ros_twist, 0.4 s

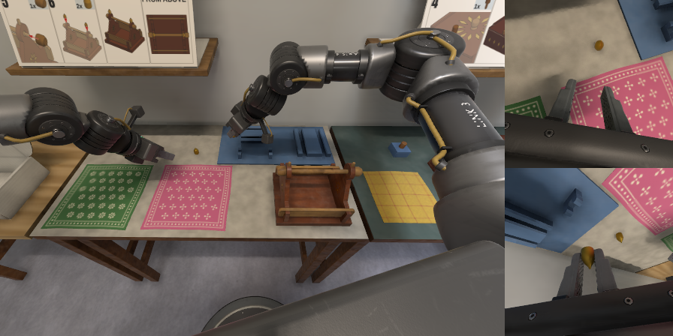R 634 -94 119, 46 35 -82, -61 79 0, 17. L 624 130 88, 40 -41 -82, -71 -70 0, 35. Base. Head -15 50. Camera 125 -20 547, 62 -17 -77, -26 -97 0

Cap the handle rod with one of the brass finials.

right_twist: {linear: {x: -0.103, y: -0.132, z: 0.081}, angular: {x: -0.01, y: -0.01, z: 0.31}}
right_gripper: {position: 0.009}
left_twist: {linear: {x: 0.046, y: -0.064, z: -0.033}, angular: {x: 0.00, y: 0.00, z: 0.00}}
left_gripper: {position: 0.035}
cmd_vel: {linear: {x: 0.000, y: 0.000}, angular: {z: 0.000}}
head: {pan: 0.00, tilt: 0.00}
